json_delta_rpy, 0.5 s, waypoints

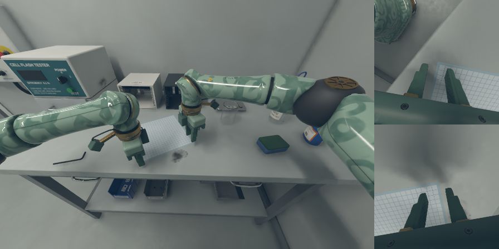R 543 -2 942, 0 -1 -100, -87 -50 0, 32. L 440 176 927, 0 0 -100, 89 46 0, 31. Camera 186 3 1301, 76 2 -64, 3 -100 0

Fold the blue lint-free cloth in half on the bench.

{"right": {"position": {"x": -0.1, "y": -0.5, "z": -7.6}, "rotation": {"roll": -0.1, "pitch": -0.2, "yaw": -1.2}}, "left": {"position": {"x": 0.1, "y": -0.1, "z": 0.6}, "rotation": {"roll": 0.0, "pitch": -0.1, "yaw": 0.1}}}
